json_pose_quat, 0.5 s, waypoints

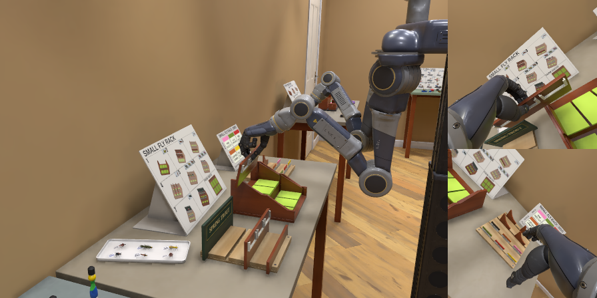R 422 -320 218, 0 0 -100, 96 27 0, 96, tips 15 -12 123, 21 106 124, 4 106 125, -13 107 122, -28 104 102. L 485 198 227, 26 -1 -97, -97 -1 -26, 3, tips 15 -38 124, 24 -56 125, 6 -56 125, -10 -42 56, -22 -42 51. Base. Camera 112 1344 576, 37 -89 -26, -93 -38 0
{"right": {"position": [0.422, -0.320, 0.218], "rotation": [0.002, 0.605, 0.796, -0.001], "gripper": 0.096, "thumb": [0.015, -0.012, 0.123], "index": [0.021, 0.106, 0.124], "middle": [0.004, 0.106, 0.125], "ring": [-0.013, 0.107, 0.122], "little": [-0.028, 0.104, 0.102]}, "left": {"position": [0.485, 0.198, 0.227], "rotation": [0.089, -0.705, 0.697, -0.096], "gripper": 0.003, "thumb": [0.015, -0.038, 0.124], "index": [0.024, -0.056, 0.125], "middle": [0.006, -0.056, 0.125], "ring": [-0.010, -0.042, 0.056], "little": [-0.022, -0.042, 0.051]}, "base": [0.000, 0.000, 0.000]}

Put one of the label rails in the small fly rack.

{"left": {"position": [0.503, 0.085, 0.235], "rotation": [0.128, -0.699, 0.688, -0.145], "gripper": 0.000, "thumb": [0.017, -0.057, 0.116], "index": [0.022, -0.047, 0.122], "middle": [0.005, -0.045, 0.120], "ring": [-0.011, -0.042, 0.056], "little": [-0.022, -0.041, 0.051]}}
